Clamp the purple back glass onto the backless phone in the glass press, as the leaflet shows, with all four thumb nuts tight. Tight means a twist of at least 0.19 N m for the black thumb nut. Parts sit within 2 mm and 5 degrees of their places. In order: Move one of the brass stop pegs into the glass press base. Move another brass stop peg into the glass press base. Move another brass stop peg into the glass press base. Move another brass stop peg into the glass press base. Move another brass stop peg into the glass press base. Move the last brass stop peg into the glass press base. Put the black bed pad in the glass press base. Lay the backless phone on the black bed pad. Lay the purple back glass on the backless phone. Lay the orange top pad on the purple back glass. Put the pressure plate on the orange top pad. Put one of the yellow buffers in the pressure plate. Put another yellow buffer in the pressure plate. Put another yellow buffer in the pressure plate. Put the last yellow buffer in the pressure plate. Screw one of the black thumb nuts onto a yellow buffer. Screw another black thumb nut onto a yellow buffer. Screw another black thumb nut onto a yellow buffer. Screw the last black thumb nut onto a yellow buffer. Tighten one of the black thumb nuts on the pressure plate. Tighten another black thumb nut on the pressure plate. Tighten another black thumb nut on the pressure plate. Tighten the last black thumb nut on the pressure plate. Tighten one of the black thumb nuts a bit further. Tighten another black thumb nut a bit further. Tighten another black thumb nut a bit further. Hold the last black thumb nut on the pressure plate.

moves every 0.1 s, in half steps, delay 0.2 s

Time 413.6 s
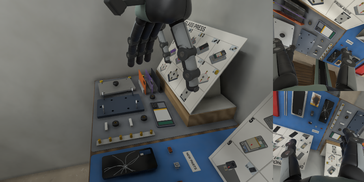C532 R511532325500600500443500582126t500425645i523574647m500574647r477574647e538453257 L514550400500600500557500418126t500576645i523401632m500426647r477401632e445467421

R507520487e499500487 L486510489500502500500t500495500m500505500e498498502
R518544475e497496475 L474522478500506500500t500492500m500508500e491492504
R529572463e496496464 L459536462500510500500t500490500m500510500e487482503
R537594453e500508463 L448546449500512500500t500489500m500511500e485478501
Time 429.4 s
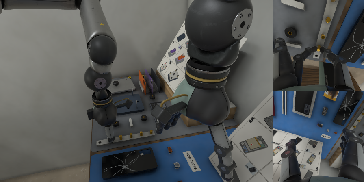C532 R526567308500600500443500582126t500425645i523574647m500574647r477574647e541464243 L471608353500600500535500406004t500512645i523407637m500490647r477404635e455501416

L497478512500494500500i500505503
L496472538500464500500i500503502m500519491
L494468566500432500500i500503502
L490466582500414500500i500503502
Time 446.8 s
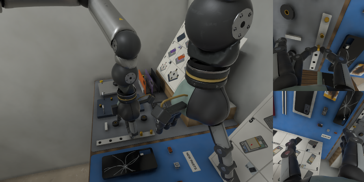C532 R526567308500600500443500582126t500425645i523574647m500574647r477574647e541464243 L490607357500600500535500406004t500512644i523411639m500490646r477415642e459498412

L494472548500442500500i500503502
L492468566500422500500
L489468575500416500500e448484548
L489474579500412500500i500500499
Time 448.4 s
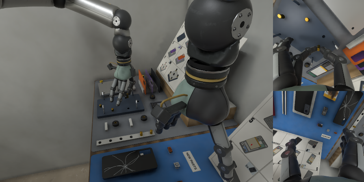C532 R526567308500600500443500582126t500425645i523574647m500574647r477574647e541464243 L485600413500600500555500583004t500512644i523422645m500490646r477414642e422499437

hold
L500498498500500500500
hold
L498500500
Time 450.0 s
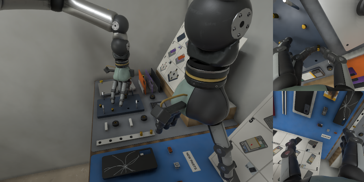C532 R525567308500600500443500582126t500425645i523574647m500574647r477574647e541464243 L482605418500600500542500591004t500512644i523422645m500490646r477414642e419501438

L498506498
hold
L498500500
hold
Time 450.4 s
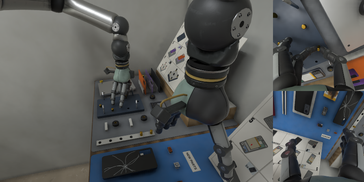C532 R525567308500600500443500582126t500425645i523574647m500574647r477574647e541464243 L482606418500600500542500591004t500512644i523422645m500490646r477414642e419502438

hold
Lt500492497m500512495r500498499
Lt500498499m500504499r500499500
Lt500501500m500499500
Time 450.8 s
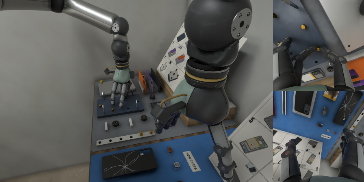C532 R525567308500600500443500582126t500425645i523574647m500574647r477574647e541464243 L482607418500600500542500591004t500512644i523422645m500490646r477414642e419502438

Lr500501500
Lt500501500
Lt500501500m500500499
Lt500504500i500498499m500497500r500496498
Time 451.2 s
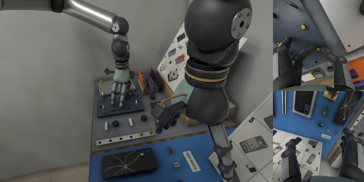C532 R525567308500600500443500582126t500425645i523574647m500574647r477574647e541464243 L482607418500600500542500591008t500513644i523422645m500488647r477415643e419502438

Lt500506500i500490495m500494500r500490494
Lt500506500i500483491r500485490
Lt500503500r500489492
Li500487491r500488491
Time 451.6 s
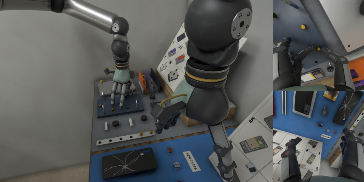C532 R525567308500600500443500582126t500425645i523574647m500574647r477574647e541464243 L482607418500600500542500591015t500517645i523418643m500485646r477414642e419502438

Li500490492r500492493
Lr500493494
L498492500i500495496r500496497
L498482498500502500500t500501500
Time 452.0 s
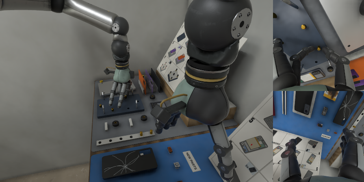C532 R525567308500600500443500582126t500425645i523574647m500574647r477574647e541464243 L482607418500600500542500591019t500519645i523401632m500482647r477401632e419502438

L502464484500516500500e508476500
L507448467500534500500
L515446444500556500500
L520456427500576500500
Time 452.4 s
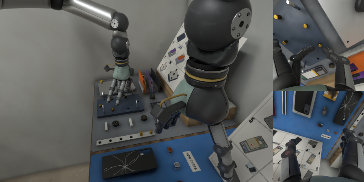C532 R525567308500600500443500582126t500425645i523574647m500574647r477574647e541464243 L482601416500600500550500587020t500520645i523398630m500482647r477398630e419500438

L523476417500586502500
L523494415500588502500e570488472
L521500415500590500500e568488470
L523496415500590498500
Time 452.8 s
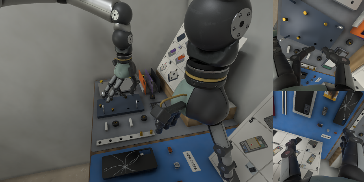C532 R525567308500600500443500582126t500425645i523574647m500574647r477574647e541464243 L487594400500600500589500545020t500520645i523398630m500482647r477398629e427494435

L523496413500590500500
L523500415500588500500
L526502411500590500500
L526508411500590500500
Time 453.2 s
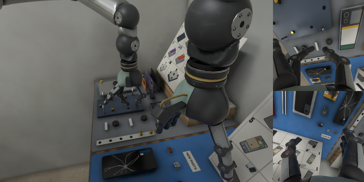C532 R525567308500600500443500582126t500425645i523574647m500574647r477574647e541464243 L492594381500600500598500479020t500520645i523398630m500482647r477398629e442492428

Re500500502 L523528413498592500500e567504437
L519546422498582500500
L510542455500548500500
L502528484500516498500
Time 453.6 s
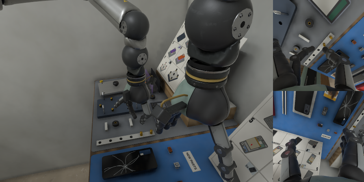C532 R526567308500600500443500582126t500425645i523574647m500574647r477574647e541464243 L498598362499600500562500422020t500520645i523398630m500482647r477398629e457492415

hold
L497502503
hold
hold
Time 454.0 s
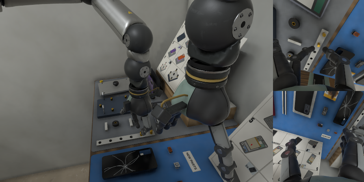C532 R526567308500600500443500582126t500425645i523574647m500574647r477574647e541464243 L499604358500600501551500414020t500520645i523398630m500482647r477398629e462495409

L498506500498500500500
L498514500498502502500t500499500m500501500
L498518502t500498500m500505499r500501501
L498516500t500499500m500501500r500500499
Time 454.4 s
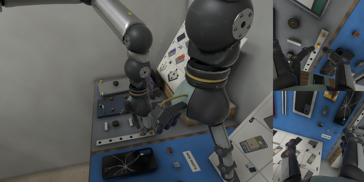C532 R526567308500600500443500582126t500425645i523574647m500574647r477574647e541464243 L499605358500600500551500414020t500520645i523398630m500482647r477398629e461496410

L498512500r500500499
L498506500t500496499i500501501m500505498r500501501
Lt500499500i500499499m500501500r500499499
Lt500496500m500504500r500499500
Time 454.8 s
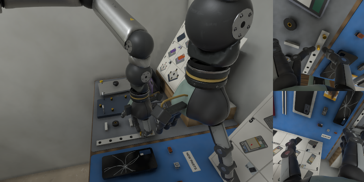C532 R526567308500600500443500582126t500425645i523574647m500574647r477574647e541464243 L499608358499600499550500413017t500519645i523398630m500484646r477398629e462498409

L498500502i500499499m500502501
Lt500496501m500503501
Lt500496500m500504500
Lt500496500m500505500
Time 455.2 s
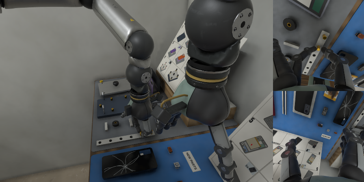C532 R526567308500600500443500582126t500425645i523574647m500574647r477574647e541464243 L499608358499600499550500413011t500516644i523397629m500487646r477397629e462498409

Lm500501500
Lt500496498i500501501m500507497r500501501
Lt500492497i500506505m500513494r500504503
Lt500489495m500518491r500508506
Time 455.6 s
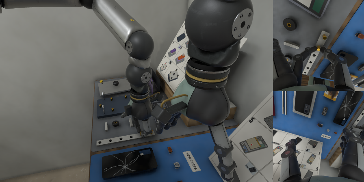C532 R526567308500600500443500582126t500425645i523574647m500574647r477574647e541464243 L499608358499600499550500414007t500513645i523397629m500489647r477397629e462498409

Li500506505
Lt500489495i500506505m500517492r500506505
L498496500i500506505r500507505
L498492500i500507505
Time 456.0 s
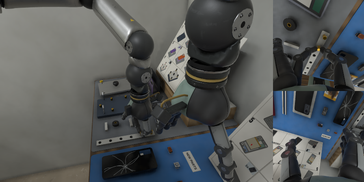C532 R526567308500600500443500582126t500425645i523574647m500574647r477574647e541464243 L499609358499600499550500414004t500512644i523403634m500490646r477404634e462498409

L498488500i500507505r500507504
L498488502i500504503r500507504
L497486503i500504502r500507504
L495482511500498500500i500501501r500507504
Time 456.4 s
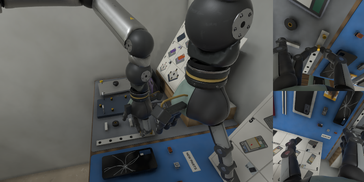C532 R526567308500600500443500582126t500425645i523574647m500574647r477574647e541464243 L499607358499600499550500414004t500512644i523410640m500490646r477411639e462498409

L482474543500490500500r500507504
L468472579500484498500i500502501r500506503
L457480601500480498500t500490496i500501500
L451490610500478500500
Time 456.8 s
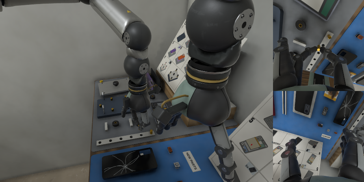C532 R526567307500600500443500582126t500425645i523574647m500574647r477574647e541464243 L497603365499600500554500416004t500512644i523412641m500490646r477419644e459495413

L451498612498476502500i500502501
L457500603500478500500i500504502
L470506569500486500500
L485510531500494500500e481500510
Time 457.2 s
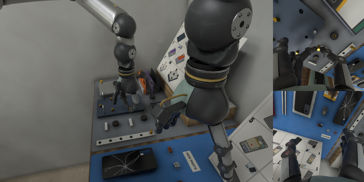C532 R525567308500600500443500582126t500425645i523574647m500574647r477574647e541464243 L487601389500600499568499427004t500512644i523414642m500490646r477422645e441492428

Re502502502 L494508507i500503501
L498502500502500500500
Li500503501
Li500503501
